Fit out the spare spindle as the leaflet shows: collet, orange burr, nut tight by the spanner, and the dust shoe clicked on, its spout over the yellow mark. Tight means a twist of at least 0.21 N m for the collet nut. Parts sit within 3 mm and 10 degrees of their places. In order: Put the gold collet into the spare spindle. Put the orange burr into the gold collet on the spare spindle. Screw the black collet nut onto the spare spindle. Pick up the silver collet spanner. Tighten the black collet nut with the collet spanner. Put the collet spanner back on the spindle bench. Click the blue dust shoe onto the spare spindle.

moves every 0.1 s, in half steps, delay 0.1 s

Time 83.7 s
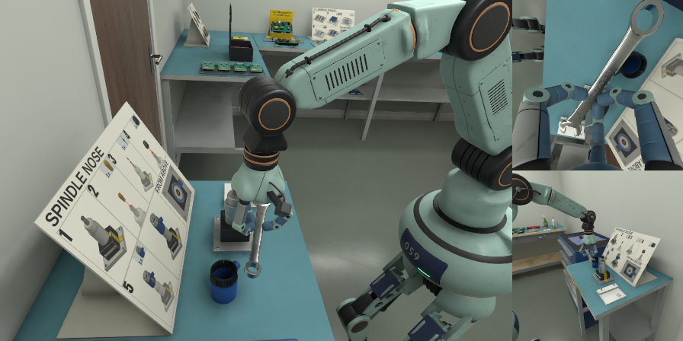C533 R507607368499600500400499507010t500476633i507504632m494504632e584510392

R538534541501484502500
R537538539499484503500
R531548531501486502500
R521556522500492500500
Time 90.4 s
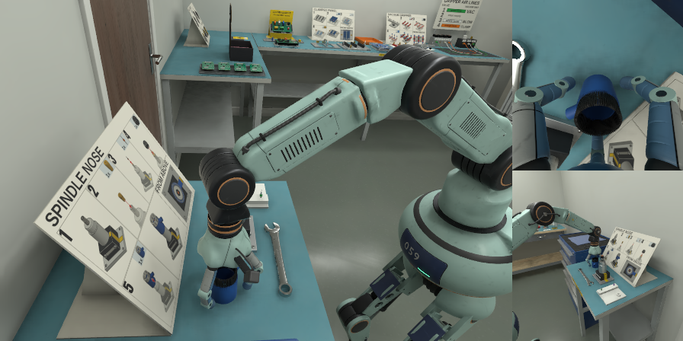C533 R492631353500600500400500494071t500456645i538522645m463522645e567533382

Rt500505494i495498494m504497494
Rt500504494i496498494m504498494
Rt500505494i496498494m504498494
Ri496498494m504498494
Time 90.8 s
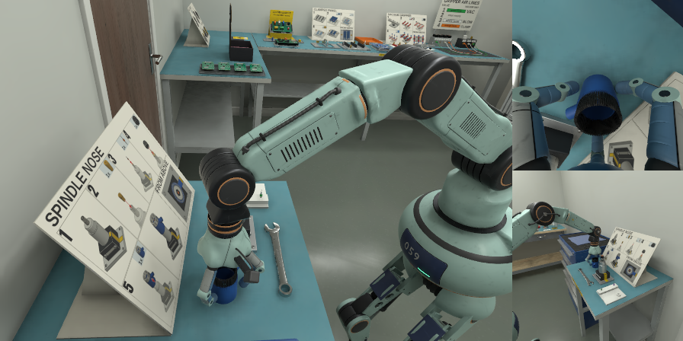C533 R492631353500600500400500494057t500463639i532518638m469518638e567533382

Ri496497495m504498496
Rt500501498i499499499m504498497
Rt500503502i496497499m504497499
Rt500510500i486492495m513492495
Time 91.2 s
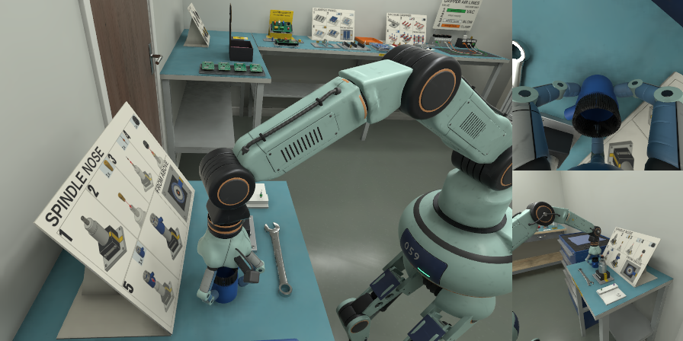C533 R492631353500600500400500494051t500465635i530517634m472516633e567533382

Rt500518496i477487488m520488489
Rt500520492i477487486m522488487
Rt500520491i478487487m521489488
hold
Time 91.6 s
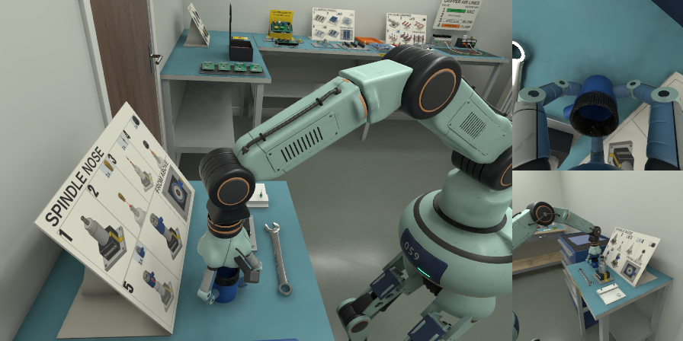C533 R492631353500600500400500494047t500467638i527516634m474514633e567533382

hold
R500488500
R500474500500498500500
R500454500500494500500
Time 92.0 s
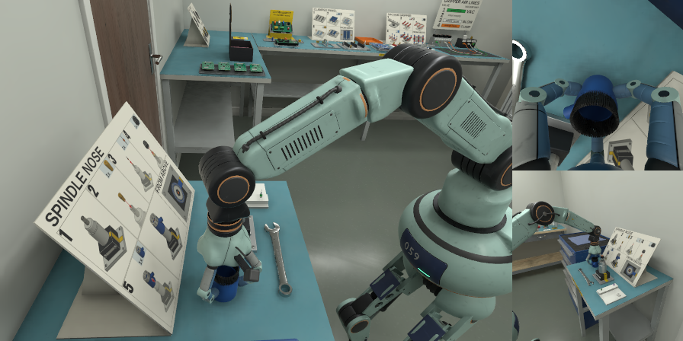C533 R492629353500600500400500494047t500467638i527516634m474514633e567533382

R500434500500492500500
R500414500500488500500
R501402502500486500500
R503394507500484500500t500520490i480486488m520489489
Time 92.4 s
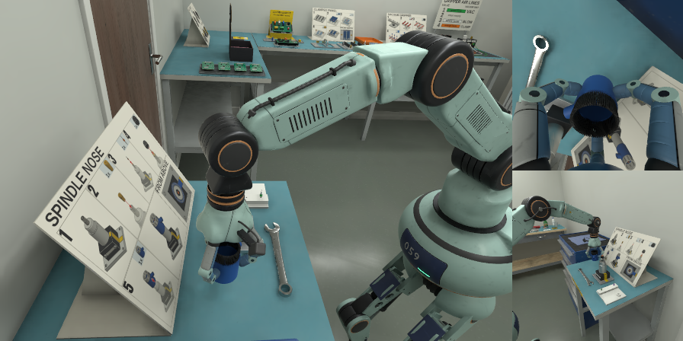C533 R492616353500600500401500488047t500467638i527516634m474514633e570528383

R501394514500482500500
R502404532501478497500
R503414551501476497500
R505432567503472497500
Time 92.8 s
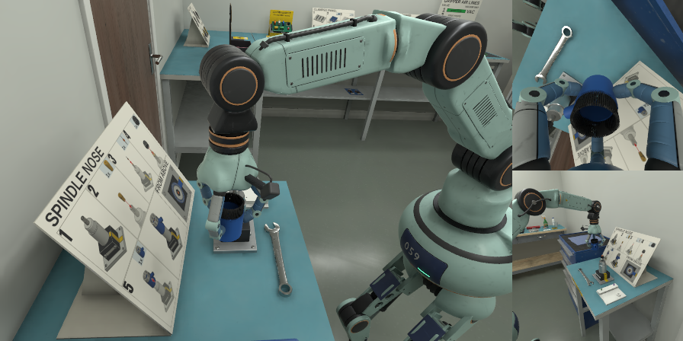C533 R493591358500600500404500471047t500467638i527516634m474514633e574522386

R506448581504466494500
R506470592503466492500
R505486595504470494500
R505498584505474496500
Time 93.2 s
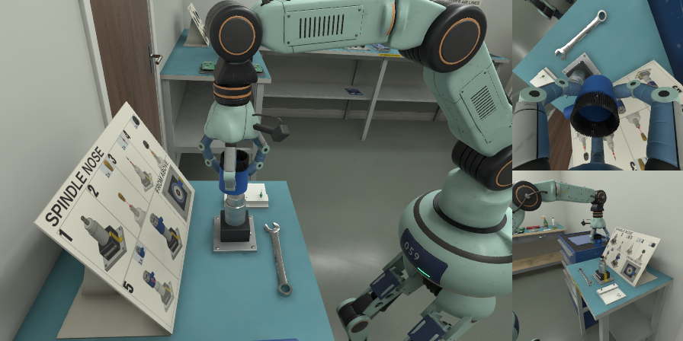C533 R494581376504600502414504449047t500467638i527516634m474514633e576517394

R504504571503478497500
R502512555
R501518542502498499500t500521489i480485489m519489490
R502512521
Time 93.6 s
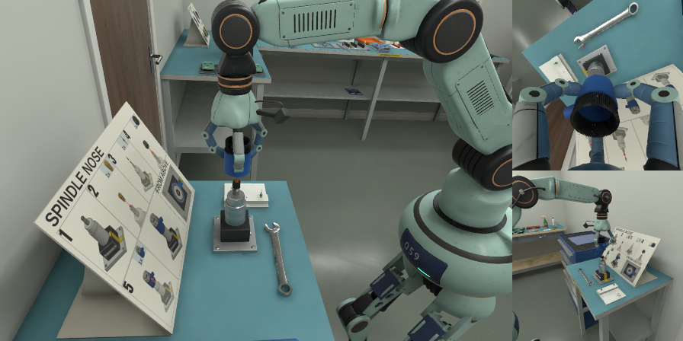C533 R495583391506600504421507439047t500467638i527516634m474514633e578514400

hold
R500498500
hold
R500500500
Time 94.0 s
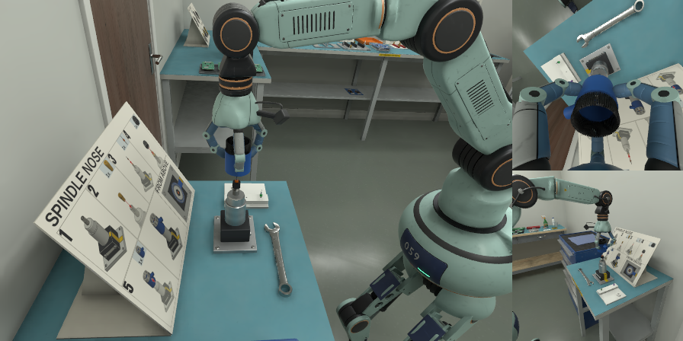C533 R495584393506600504421507439047t500467638i527516634m474515633e578514401

hold
R500512500
R500534500
R500552500498500501500
R500558500
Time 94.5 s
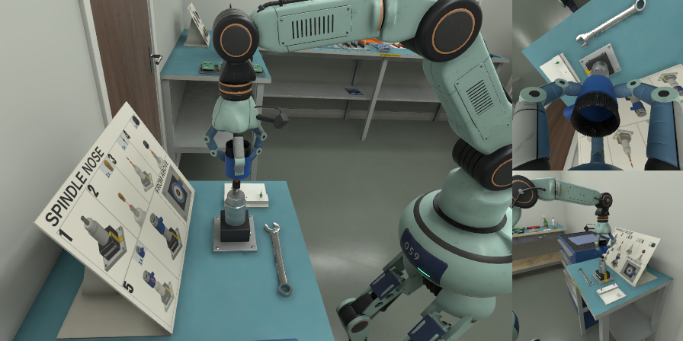C533 R495587393506600504421507439047t500467638i527516634m474515633e578514401

R500552500498500501500
R500538500t500521488i480484489m519489491
R500528500498500501500
R500522500
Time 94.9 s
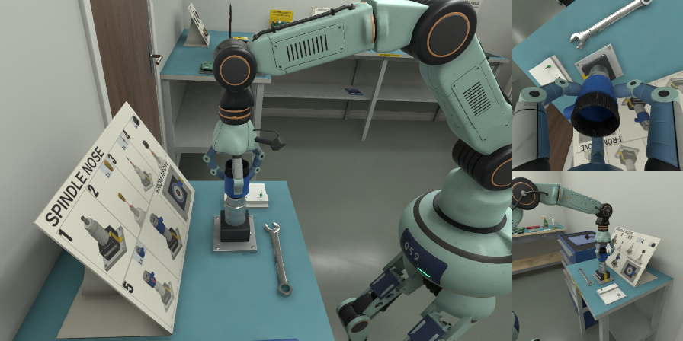C533 R495599393505600503421506439047t500467638i527516634m474515633e576516401

R500520500
R500518500
R500518500
R500516500
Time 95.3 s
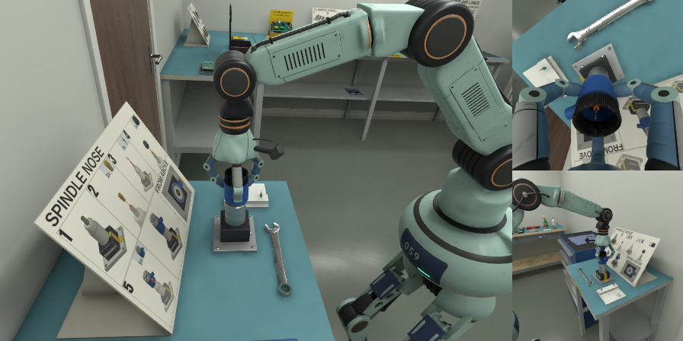C533 R495603393505600502421505439047t500468637i528516635m475515634e575516401

R500514500
R500516500
R500520500t500521488i479485488m517488491
R500524500
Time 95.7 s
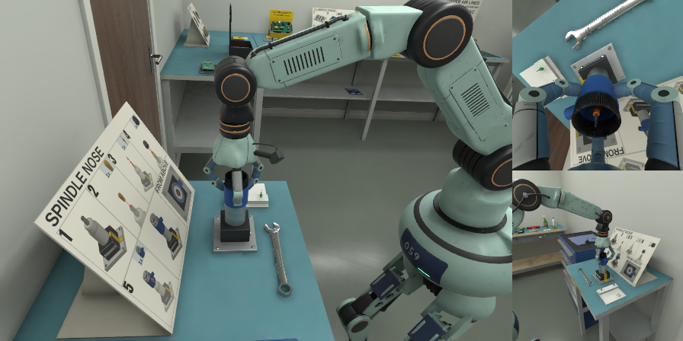C533 R495605393504600502421505439047t500467637i528515635m475515633e575517401

R500526500t500517494i476487486m520488487
hold
hold
R502516499
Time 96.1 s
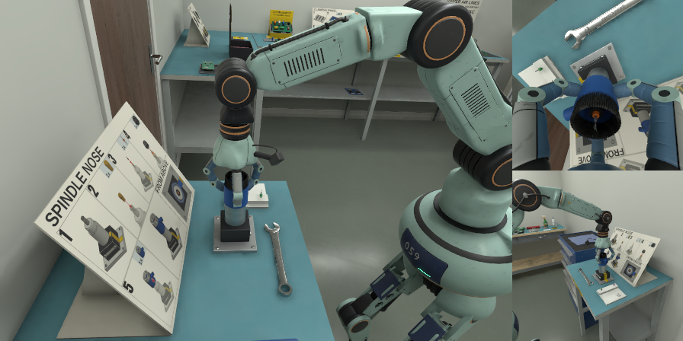C533 R495606393504600502421504439047t500467636i528515633m475515632e575517400

R502512499
R502508499
R502502499
R500498500
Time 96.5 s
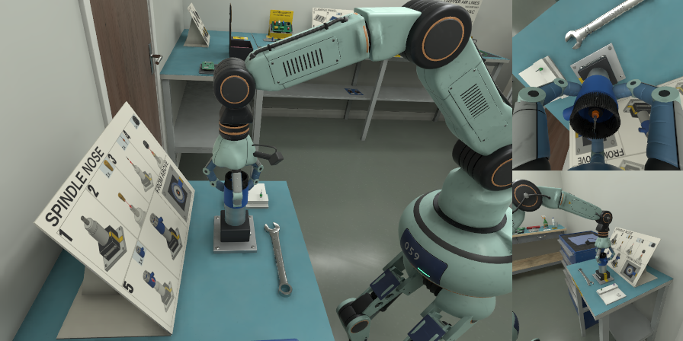C533 R495606393505600502421505438047t500466637i527515633m474515632e575517400

R500494500
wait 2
Rt500515495i482490491m516491492
Rt500505499i493496498m506497498
Rt500499501i500500501m499500500
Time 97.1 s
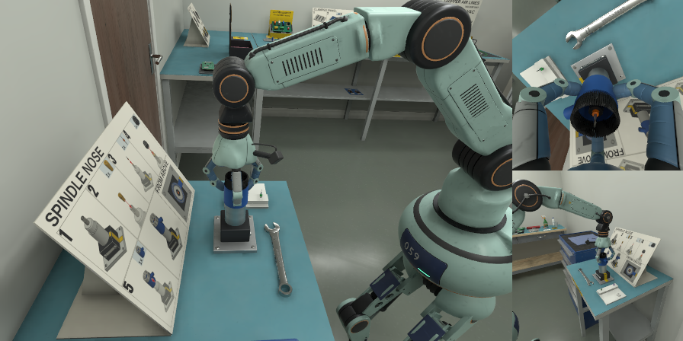C533 R495605393505600502421506438047t500466638i527516634m475515632e575517400

Rt500496503i502501504m497501500
Rt500494505i503502506m496502503
Rt500486508i511507510m484509514
Rt500487506i514508509
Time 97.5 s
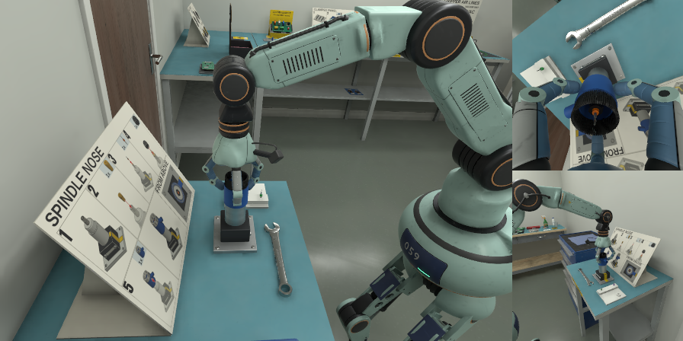C533 R495605393505600502421505438054t500462641i530517638m472516634e575517400

Rt500492503i510506506m488507509
Rt500498500i505503502m496502502
Ri501501500
Rt500501499
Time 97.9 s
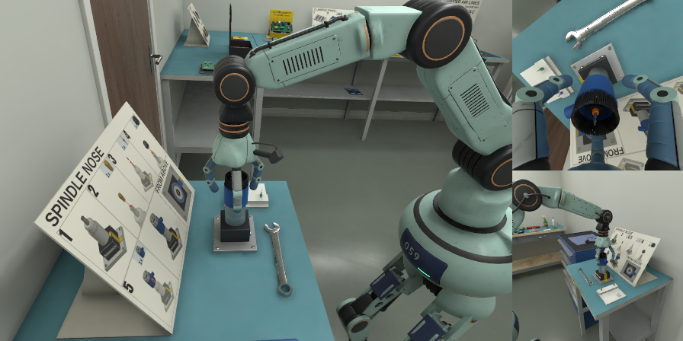C533 R495605393505600502421505439084t500450647i543525647m456525647e575517400

Rt500499500
Rt500499500
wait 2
R500502500
R500500500
R502476499
R503448501
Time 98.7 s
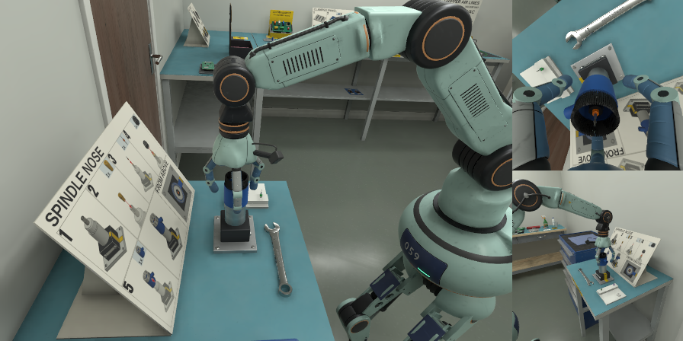C533 R495605393505600502421505439084t500450647i543525647m456525647e575517400

R505428502
R511420502
R536426503499500503500
R562438506497500503500
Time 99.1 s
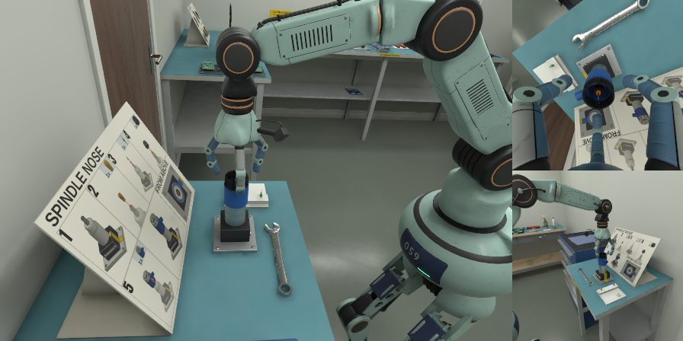C533 R496593393505600502421505439084t500450647i543525647m456525647e579513401

R578450508497500503500
R580460507498500505500
R562472506
R543482505
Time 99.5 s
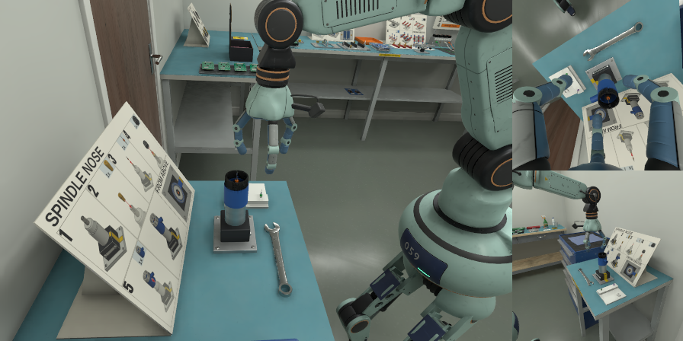C533 R512579394500600500421500438084t500450647i543525647m456525647e597500403

R520492503
R507498502500500500500
R500500500
hold
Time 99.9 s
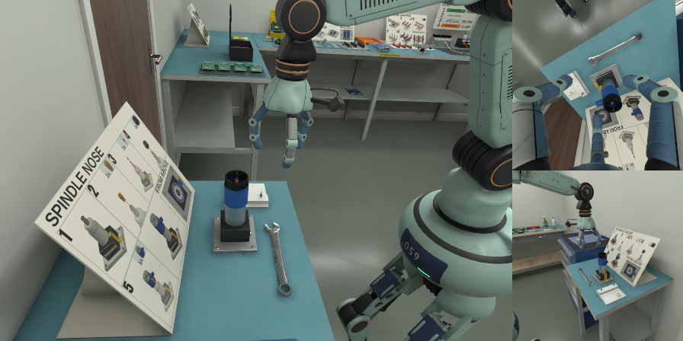C533 R518577395500600500421500438084t500450647i543525647m456525647e603497403

hold
hold
hold
hold
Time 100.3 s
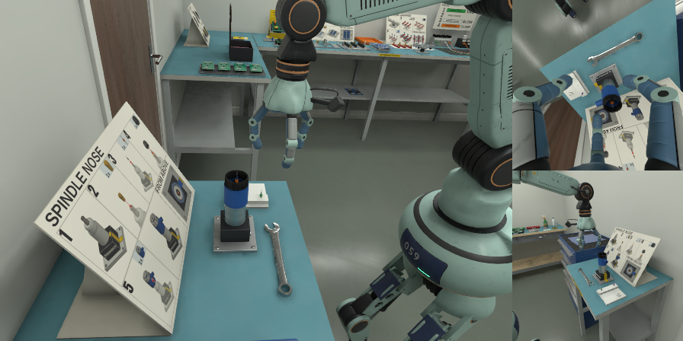C533 R518577395500600500421500438084t500450647i543525647m456525647e603497403

hold
hold
hold
hold
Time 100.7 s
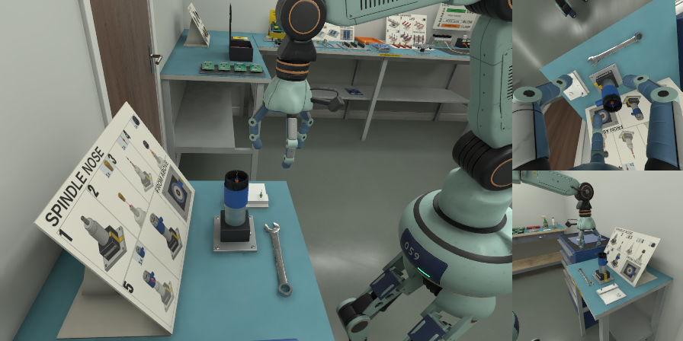C533 R518577395500600500421500438084t500450647i543525647m456525647e603497403

done
